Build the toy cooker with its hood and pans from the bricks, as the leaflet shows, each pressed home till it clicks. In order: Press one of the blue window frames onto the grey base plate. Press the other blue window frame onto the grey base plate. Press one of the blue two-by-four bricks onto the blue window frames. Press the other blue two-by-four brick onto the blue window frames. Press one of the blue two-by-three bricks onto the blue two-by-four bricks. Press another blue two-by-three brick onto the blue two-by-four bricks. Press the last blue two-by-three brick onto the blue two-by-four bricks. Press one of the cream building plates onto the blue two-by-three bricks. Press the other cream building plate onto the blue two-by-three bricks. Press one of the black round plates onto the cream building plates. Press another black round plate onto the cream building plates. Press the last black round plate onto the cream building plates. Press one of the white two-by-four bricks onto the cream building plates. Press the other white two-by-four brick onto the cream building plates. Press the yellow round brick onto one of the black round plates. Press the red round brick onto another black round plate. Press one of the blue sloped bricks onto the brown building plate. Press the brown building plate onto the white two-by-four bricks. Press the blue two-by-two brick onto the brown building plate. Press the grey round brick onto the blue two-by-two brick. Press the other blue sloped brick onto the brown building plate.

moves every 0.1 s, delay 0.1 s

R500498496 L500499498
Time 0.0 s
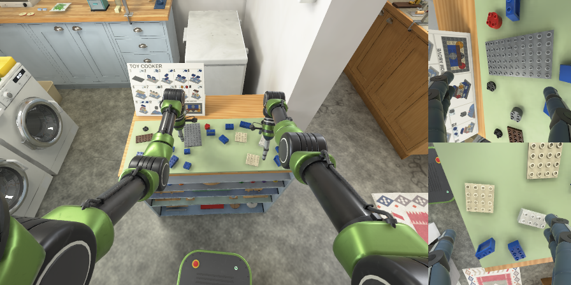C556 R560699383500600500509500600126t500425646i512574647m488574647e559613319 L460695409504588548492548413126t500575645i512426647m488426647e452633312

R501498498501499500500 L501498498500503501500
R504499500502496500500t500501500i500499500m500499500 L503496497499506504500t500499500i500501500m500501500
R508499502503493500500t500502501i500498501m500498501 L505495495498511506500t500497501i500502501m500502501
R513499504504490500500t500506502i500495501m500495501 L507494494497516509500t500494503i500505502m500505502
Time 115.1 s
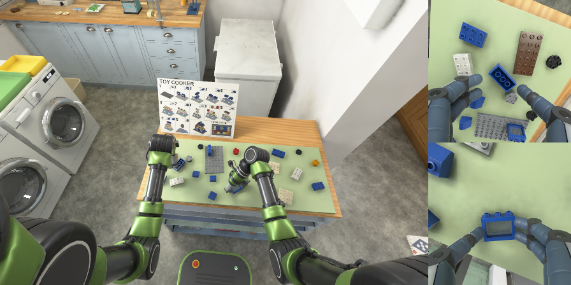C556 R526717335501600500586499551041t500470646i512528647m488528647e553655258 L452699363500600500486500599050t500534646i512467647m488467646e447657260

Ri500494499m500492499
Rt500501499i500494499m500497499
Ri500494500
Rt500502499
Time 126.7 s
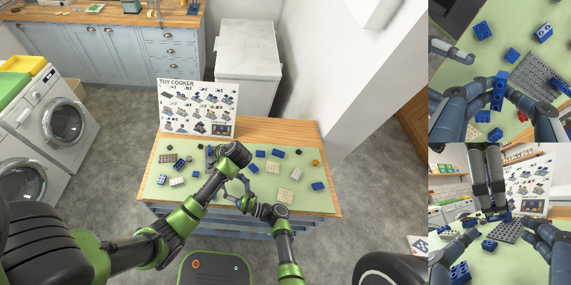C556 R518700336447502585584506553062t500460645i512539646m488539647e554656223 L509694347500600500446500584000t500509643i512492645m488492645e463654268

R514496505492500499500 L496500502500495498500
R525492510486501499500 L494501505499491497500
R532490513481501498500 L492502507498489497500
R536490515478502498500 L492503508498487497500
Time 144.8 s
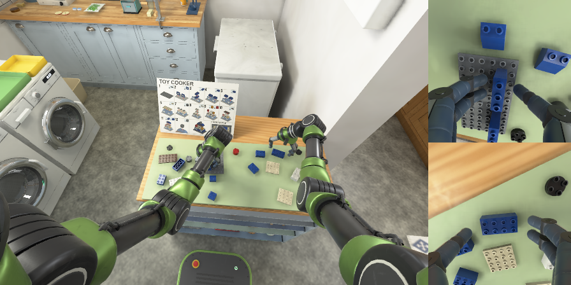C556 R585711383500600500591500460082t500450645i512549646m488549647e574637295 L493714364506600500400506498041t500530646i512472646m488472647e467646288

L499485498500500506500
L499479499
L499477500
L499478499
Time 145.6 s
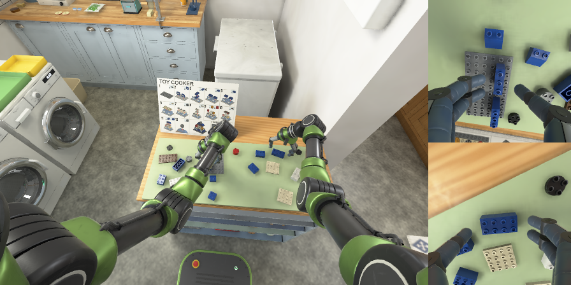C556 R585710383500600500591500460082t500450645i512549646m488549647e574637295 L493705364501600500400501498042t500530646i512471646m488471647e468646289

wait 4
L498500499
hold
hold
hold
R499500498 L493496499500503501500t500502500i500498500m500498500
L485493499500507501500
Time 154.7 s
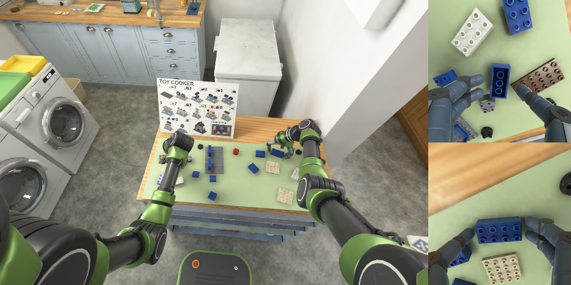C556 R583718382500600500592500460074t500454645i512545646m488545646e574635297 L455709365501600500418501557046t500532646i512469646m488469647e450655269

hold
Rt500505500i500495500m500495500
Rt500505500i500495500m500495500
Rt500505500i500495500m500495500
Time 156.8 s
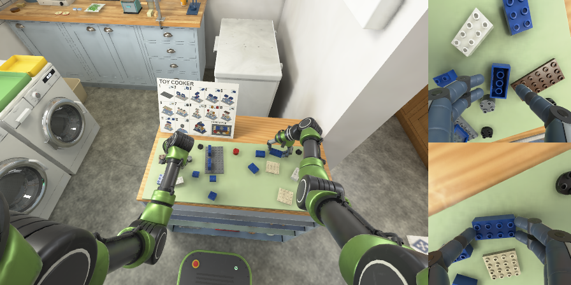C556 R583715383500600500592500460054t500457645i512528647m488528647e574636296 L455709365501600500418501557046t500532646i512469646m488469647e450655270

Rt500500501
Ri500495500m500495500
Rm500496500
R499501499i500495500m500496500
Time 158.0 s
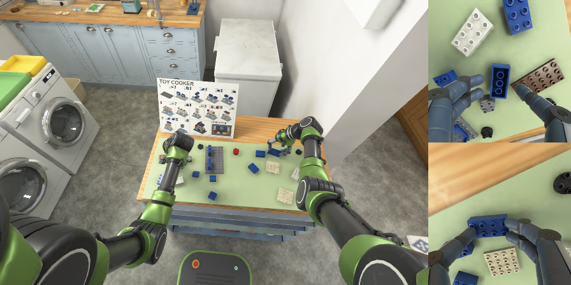C556 R583714383500600500592500460041t500457646i512515647m488515647e574636296 L455709365501600500418501557046t500532646i512469646m488469647e450655270

Rt500506500i500496499m500496499
Ri500497499
R499498499t500505500i500502500m500502500
R499496499t500506500i500511501m500512501
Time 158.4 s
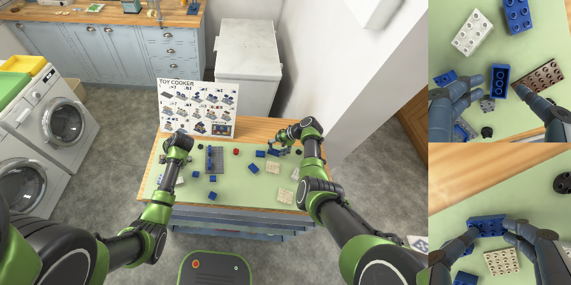C556 R583714383500600500592500460034t500461646i512512646m488512646e574636296 L455709365501600500418501557046t500532646i512469646m488469647e450655270

R497495501t500507500i500517501m500517501
R494494503t500506500m500514500
R489496504t500495500i500517500m500517500
R487498504t500486500i500519500m500519500
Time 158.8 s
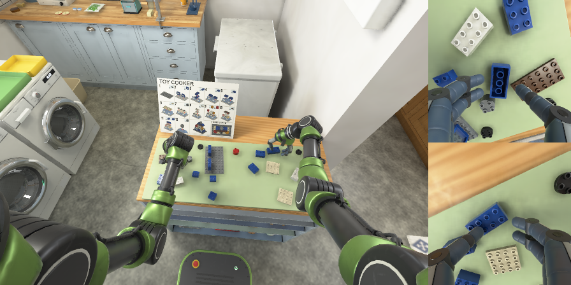C556 R581713383500600500592500460046t500467646i512530647m488530647e573636296 L455709365501600500418501557046t500532646i512469646m488469647e450655269

R489499503
hold
hold
hold
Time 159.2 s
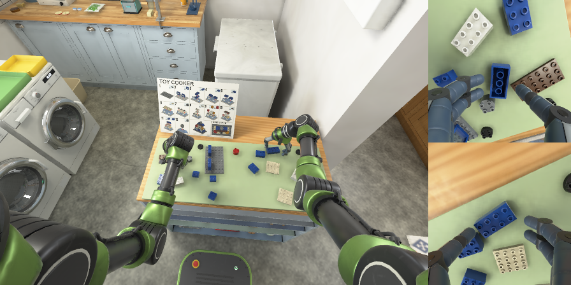C556 R579713384500600500592499460074t500454646i512545647m488545647e572636296 L455709364501600500418501557046t500532646i512469646m488469647e450655269

hold
R498500498500503500500
R496502497500505500500
R495505497500505500500
R496507497
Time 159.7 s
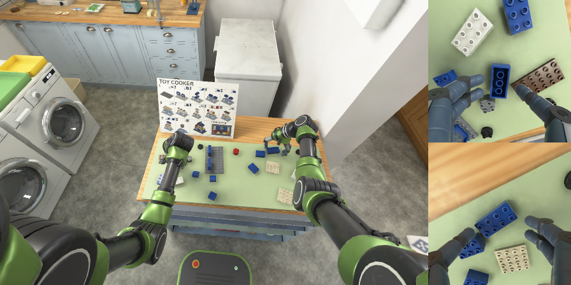C556 R578713384500600499590500457074t500454646i512545647m488545647e571637295 L455709364501600500418501557046t500532646i512469646m488469647e450655269

R498509498
R499510498
R500509499
R500507499
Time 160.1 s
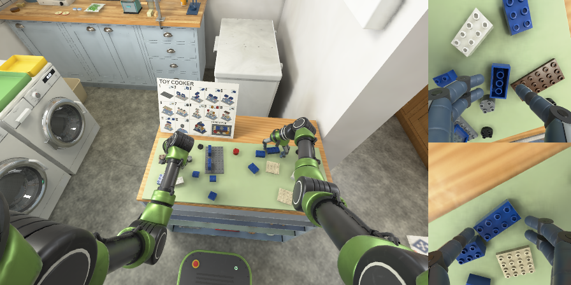C556 R578716384500600499590500456074t500454646i512545647m488545647e571637296 L455709365501600500418501557046t500532646i512469646m488469647e450655269

R500504499
hold
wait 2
Rt500505500i500496500m500495500
hold
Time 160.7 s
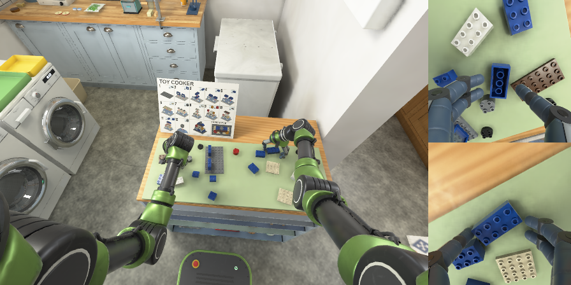C556 R578718384500600499590500456074t500454646i512545647m488545647e571636296 L455709365501600500418501557046t500532646i512469646m488469647e450655269

Ri500496500
Rt500503500
Rt500507499i500494499m500495499
Rt500502500i500499500m500498500
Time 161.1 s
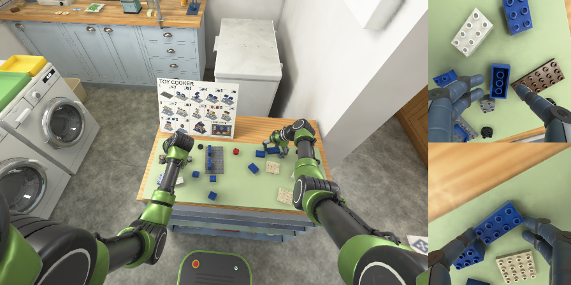C556 R578718384500600499590500456065t500459646i512541647m488540647e571636296 L455709364501600500418501557046t500532646i512469646m488469647e450655269

Rt500499500m500501500
Ri500501500m500502500
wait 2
Rt500501500
Rt500504500i500497500m500497500
Rt500501500i500498500m500498500
Rt500503500i500497500m500497500
Rt500499500i500499500m500499500
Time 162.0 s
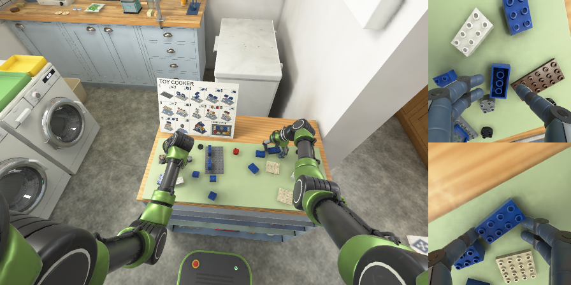C556 R578718384500600499590500456059t500462646i512537647m488538647e571636296 L455709365501600500418501557046t500532646i512469646m488469647e450655269

Ri500501500
Ri500501500
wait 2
R501498499
R504498499
R506498500
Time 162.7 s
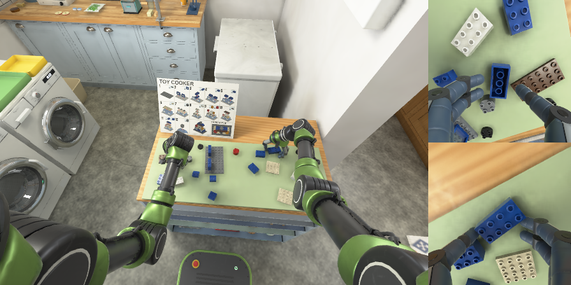C556 R578718384500600499590500456059t500461646i512537647m488537647e572636297 L455709365501600500418501557046t500532646i512469646m488469647e450655269

R508498500
R508498500
R508499499
hold
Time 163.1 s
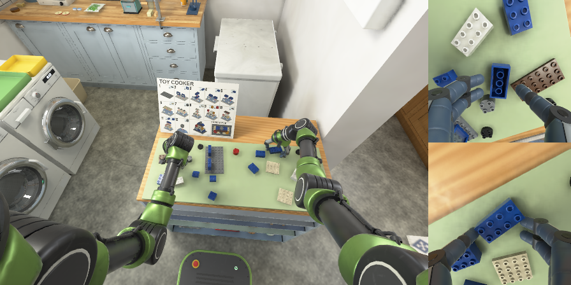C556 R580718384500600499590500456059t500461646i512537647m488537647e573635297 L455709365501600500418501557046t500532646i512469646m488469647e450655269

Rt500496500i500504500m500504500
Rt500492500i500508500m500508500
hold
hold
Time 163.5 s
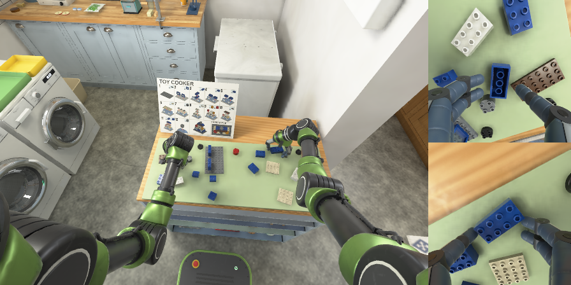C556 R582718384500600499590500456069t500456646i512542647m488542647e573635298 L455709365501600500418501557046t500532646i512469646m488469647e450655269

hold
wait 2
R499497499
R499494499
R500489499
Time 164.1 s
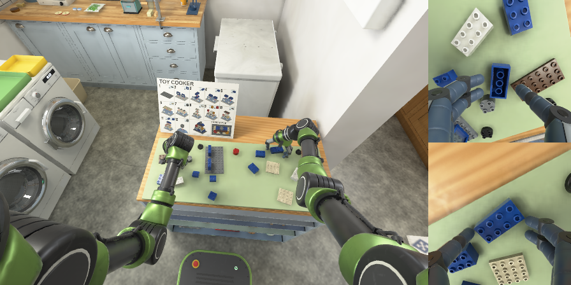C556 R582718384500600499590500456074t500454646i512545647m488545647e573635298 L455709364501600500418501557046t500532646i512469646m488469647e450655269

R500484498
R500486498
hold
hold
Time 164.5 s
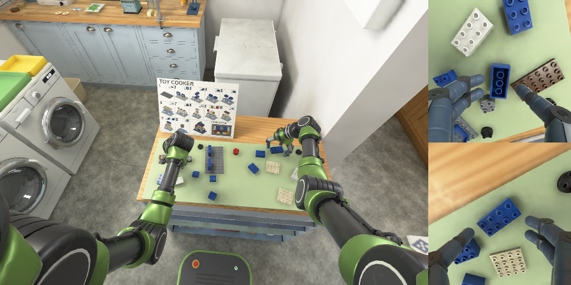C556 R582714384500600500590500456074t500454646i512545647m488545647e573636296 L455709365501600500418501557046t500532646i512469646m488469647e450655269

hold
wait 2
R500498499e500503501 Le500503502
Re500509499 Le501508502
Re499516498 L499499499e501513503
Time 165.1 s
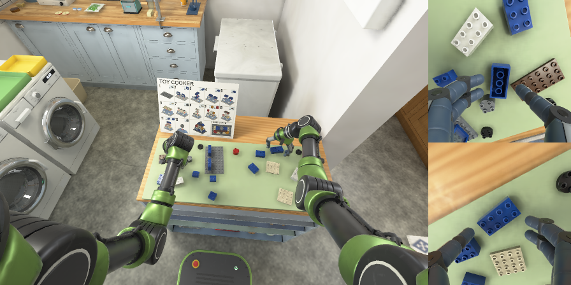C556 R582713384500600500590500456074t500454646i512545647m488545647e573637296 L455708365501600500418501557046t500532646i512469646m488469647e450656269

Re499520498 L499498499e501517503
Re499523498 Le501520504
Re499525498 Le501522505
Re499526498 L500499499e501524505
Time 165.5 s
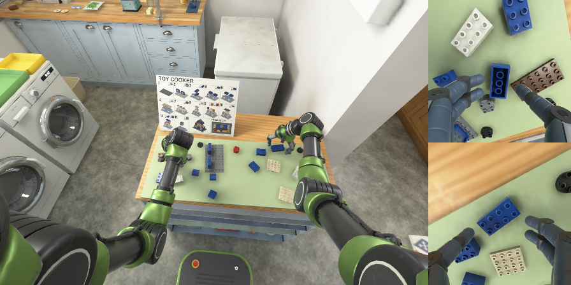C556 R582706384500600500590500456074t500454646i512545647m488545647e572639294 L454702365501600500418501557046t500532646i512469646m488469647e450656270

Re499525499 Le501523506
Re500523500 L500500499e501522506
Re500520501 Le501519506
R499500499e500516502 Le501516506
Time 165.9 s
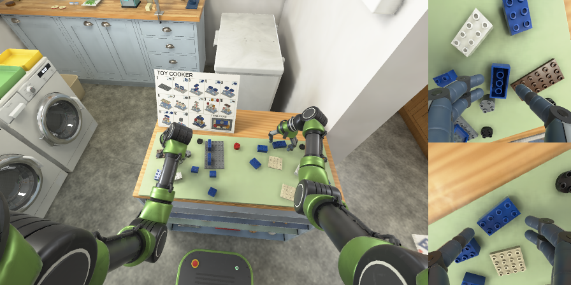C556 R582698384500600500590500456074t500454646i512545647m488545647e572639294 L455694365501600500418501557046t500532646i512469646m488469647e451656271

hold
hold
hold
R500499499
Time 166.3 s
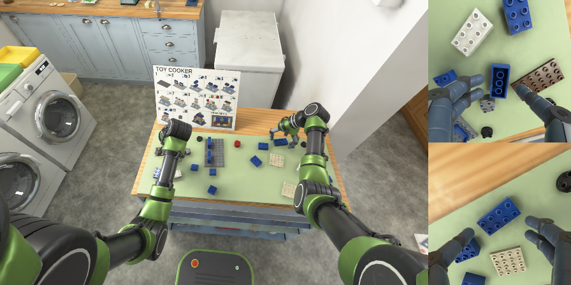C556 R582695384500600499590500456074t500454646i512545647m488545647e572638294 L455690365501600500418501557046t500532646i512469646m488469647e451655272

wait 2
R500494499500497500500
R500489499500493500500
R500488501501488500500
R500492502500484500500
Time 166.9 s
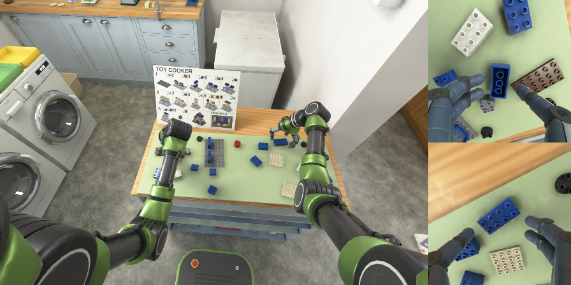C556 R582693384500600500592500460074t500454646i512545647m488545647e573637295 L455691365501600500418501557046t500532646i512469646m488469647e451655272

R501496503500481500500
R501498503500480500500
R501500503500480500500
R501501502500480500500
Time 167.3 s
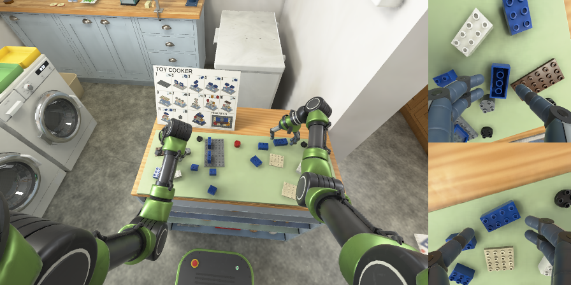C556 R582692386500600500597500478074t500454646i512545647m488545647e574634299 L455691365501600500418501557046t500532646i512469646m488469647e451655272

R501502503500480500500
R501503503500480500500
R501502503500483500500
R501502502500487500500
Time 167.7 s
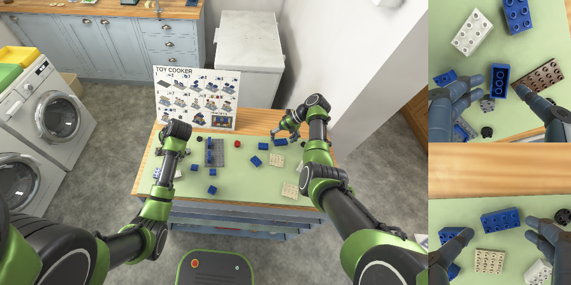C556 R583693387500600500600500504074t500454646i512545647m488545647e576627306 L455691365501600500418501557046t500532646i512469646m488469647e451655272

R500501501500492500500
hold
hold
hold
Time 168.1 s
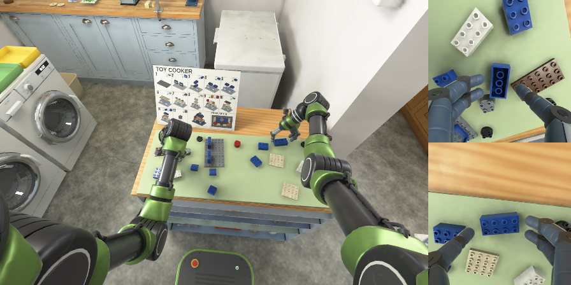C556 R583694388500600500599500513074t500454646i512545647m488545647e576624308 L455691364501600500418501557046t500532646i512469646m488469647e451655271

hold
R500501498
R500504498
R500507498500499499500
R500509498
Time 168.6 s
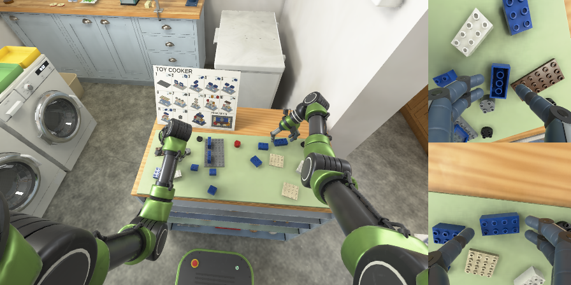C556 R583694388500600500599500513074t500454646i512545647m488545647e576624308 L455691364501600500418501557046t500532646i512469646m488469647e451655272

R499509498
R499509498
R499508498
R499507499
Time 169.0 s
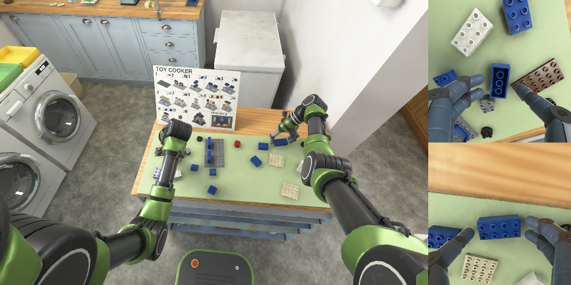C556 R583698388501600500599499514074t500454646i512545647m488545647e576623309 L455691364501600500418501557046t500532646i512469646m488469647e451655272

hold
hold
R499500498
R499499498
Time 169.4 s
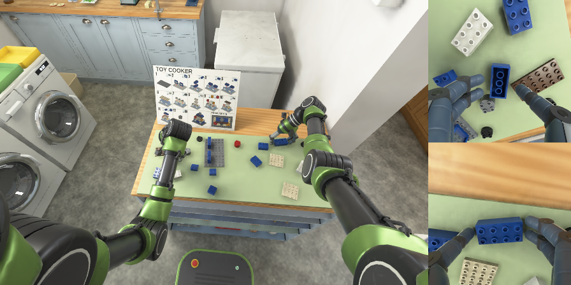C556 R583700388501600500599499514074t500454646i512545647m488545647e576622310 L455691364501600500418501557046t500532646i512469646m488469647e451655272

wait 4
R499498498
hold
hold
R499499498
hold
hold
Rt500505500i500495500m500495500
hold
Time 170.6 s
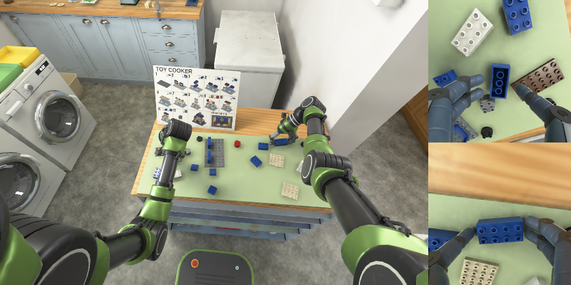C556 R583700388501600500599499514074t500454646i512545647m488545647e576622309 L455691364501600500418501557046t500532646i512469646m488469647e451655272

Rt500501500i500499500m500499500
Rt500505500i500496500m500496500
Rt500501500i500499500m500499500
Rt500505500i500496500m500496500
Rt500499500i500499500m500499500
Rt500499500m500501500
Rt500499500m500501500
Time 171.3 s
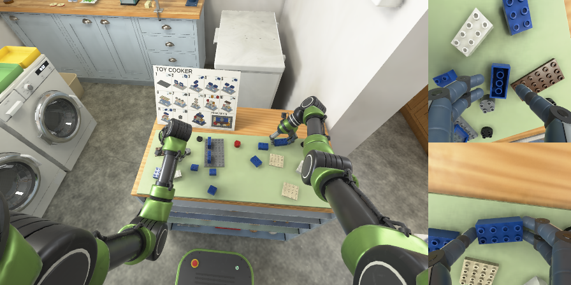C556 R583700388501600500599499514063t500459646i512539647m488539647e576622309 L455691364501600500418501557046t500532646i512469646m488469647e451655272

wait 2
Rt500502500i500498500m500498500
Rt500507499i500495499m500495499
Rt500502500i500498500m500498500
Rt500506500i500495500m500495500
Rt500507499i500494500m500494500
Rt500506500i500496500m500496500
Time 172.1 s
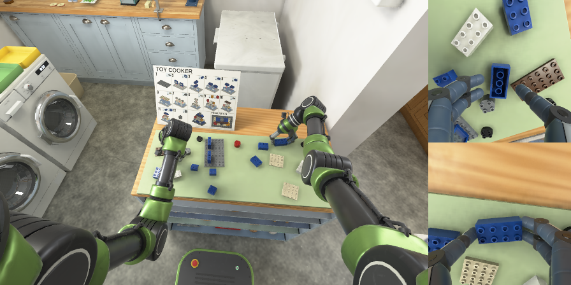C556 R583699388501600500599499514059t500461645i512538646m488538646e576623309 L455691365501600500418501557046t500532646i512469646m488469647e451655272

Rt500503500i500498500m500498500
Rt500501500i500499500m500499500
Rt500500499
hold
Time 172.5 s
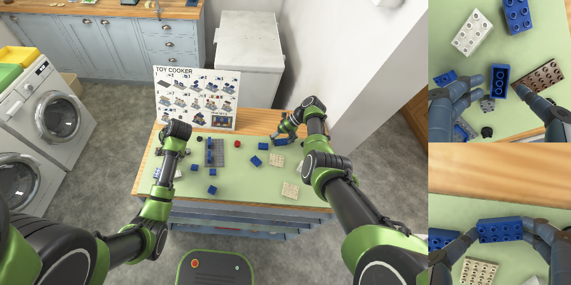C556 R583699388501600500599499514059t500462645i512538647m488538647e576622309 L455691365501600500418501557046t500532646i512469646m488469647e451655272

Rt500501500i500499500m500499500
R499499498t500501501
R498498498t500501501
R499497498i500498500m500498500
R499497499t500502500
